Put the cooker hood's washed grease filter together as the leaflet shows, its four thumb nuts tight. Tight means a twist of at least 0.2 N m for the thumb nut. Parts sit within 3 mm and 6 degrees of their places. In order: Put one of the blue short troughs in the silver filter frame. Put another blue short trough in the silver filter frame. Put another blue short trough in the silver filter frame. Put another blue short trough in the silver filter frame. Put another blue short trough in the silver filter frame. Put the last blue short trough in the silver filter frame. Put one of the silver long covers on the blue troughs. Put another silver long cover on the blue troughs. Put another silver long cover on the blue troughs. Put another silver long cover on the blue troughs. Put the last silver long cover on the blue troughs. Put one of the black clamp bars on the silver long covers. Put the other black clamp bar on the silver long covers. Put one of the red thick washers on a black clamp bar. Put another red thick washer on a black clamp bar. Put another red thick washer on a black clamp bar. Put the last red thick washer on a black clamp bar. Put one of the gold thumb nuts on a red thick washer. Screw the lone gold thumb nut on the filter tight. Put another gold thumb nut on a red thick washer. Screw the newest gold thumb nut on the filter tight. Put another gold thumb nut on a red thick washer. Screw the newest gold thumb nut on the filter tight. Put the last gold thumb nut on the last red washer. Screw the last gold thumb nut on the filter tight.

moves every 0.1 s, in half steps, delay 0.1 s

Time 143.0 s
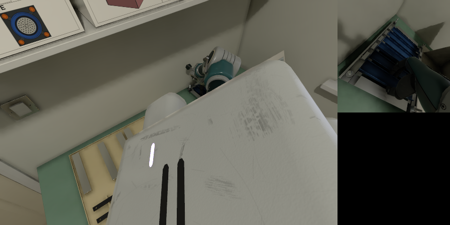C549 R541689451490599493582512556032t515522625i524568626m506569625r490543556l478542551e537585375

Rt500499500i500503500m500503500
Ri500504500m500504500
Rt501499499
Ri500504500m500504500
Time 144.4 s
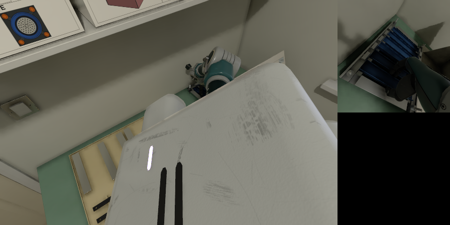C549 R541689451490599493582512556036t516520624i524571626m507571625r490543556l478542551e537585375

R502486494
R504478494504500496500i500503500
R500472492508500490500m500499499
R496474492510500488500t499501500i499499499m499497499r500498504l500499503
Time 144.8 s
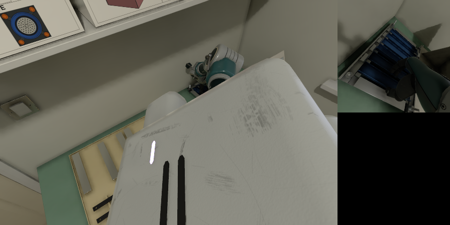C549 R542686451493600495582509556040t516520624i525575626m507575626r490543556l478542551e538583375

R494480492508500488500i499498499
R496488494506500492500i499498500r500498507l501498506
Rl500499503
Ri500499500r500500504
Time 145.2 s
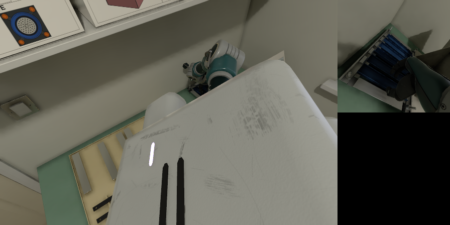C549 R541682451500600500583500557037t515521624i524573625m506572625r490541562l479540555e538579374

Rr500500502l500500502
R500498494r500500502
R502500490
R506502484r500500502l500500502
R512504478
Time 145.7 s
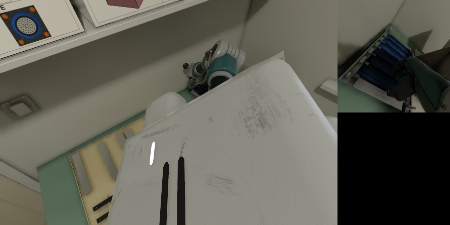C549 R541683450500600500582500557036t515521624i524572625m506572625r490541565l478540558e538579374

R515504472
R517506466
R517508466
R515512470
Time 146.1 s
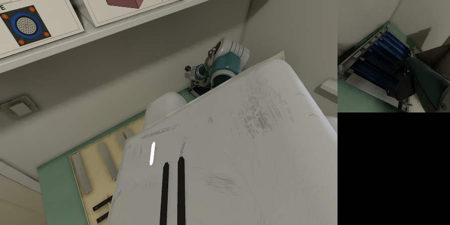C549 R544684446500600500582500557036t515521624i524572625m506572625r490541566l478540559e541577373

R511512474
R508512482
R504508490
R500504494
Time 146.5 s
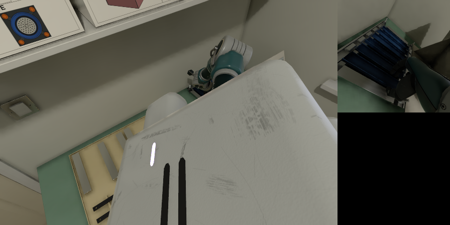C549 R547687441500600500582500557036t515521624i524572625m506572625r490541566l478540559e542575373

hold
hold
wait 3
R498500498
hold
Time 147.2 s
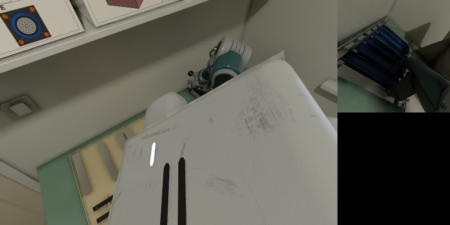C549 R548688440500600500583500557036t515521624i524572625m506572625r490541566l478540559e542576373

R498498498
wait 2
R500498496
R502498498
R504498500
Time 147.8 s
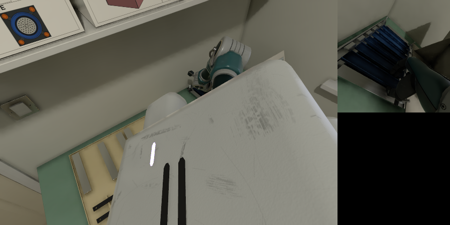C549 R548688441500600500582500557036t515521624i524572625m506572625r490541566l478540559e541576373

hold
R502500498
R502500498
R502498498
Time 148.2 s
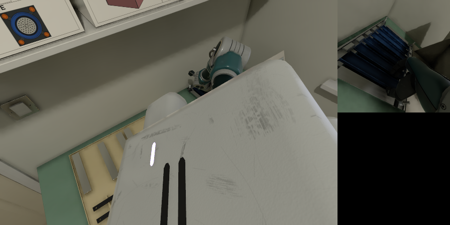C549 R549688441500600500582500557036t515521624i524572625m506572625r490541566l478540559e541576373

R502498498
R504498498
hold
hold
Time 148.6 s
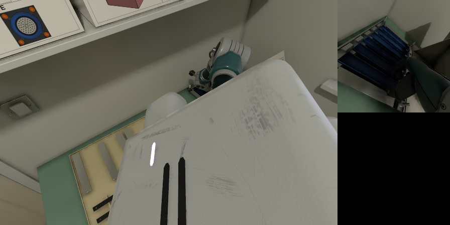C549 R549688442500600500583500556036t515521624i524572625m506572625r490541566l478540559e541576373

hold
R496488500t500495500i500505500m500506500
R492480502
R482474502
R468474505m500501500
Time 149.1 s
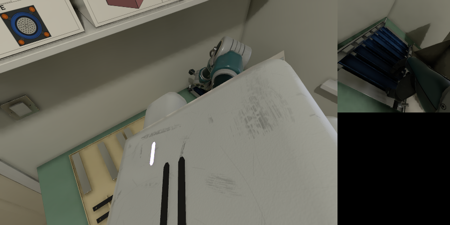C549 R549686442500600500582500557044t515518624i524576625m506577625r490541566l478540559e542576373

R460476505e494506504
R454478507e492510504
R452480507e486510506
R456482505500500498500e484510506
